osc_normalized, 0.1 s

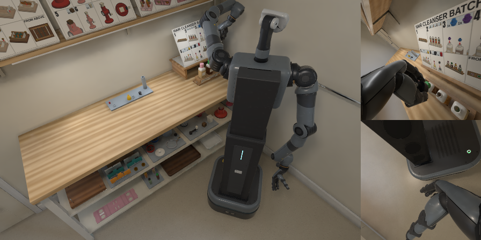R -119 -299 467, -80 -39 -46, 23 52 -82, 96, tips 17 -13 122, 29 106 123, 6 107 125, -18 107 121. L 600 299 1170, -1 1 -100, 48 -88 -1, 24, tips 16 -26 123, 25 -66 124, 6 -66 124, -14 -42 56. Base. Camera -986 27 1896, 65 28 -70, 32 -94 -8

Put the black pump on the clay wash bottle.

[0.000, 0.000, 0.000, 0.000, 0.000, 0.000, -1.00, 0.000, 0.000, 0.000, 0.000, 0.000, 0.000, 0.000, 0.000, 0.000, 0.000, 0.000, 0.000, 0.094, -0.052, -0.045, -0.001, -0.001, 0.046, 0.81, 0.000, 0.000, 0.000, 0.000, 0.000, 0.000, 0.000, 0.000, 0.000, 0.000, 0.000, 0.000, 0.000, 0.000, 0.000]
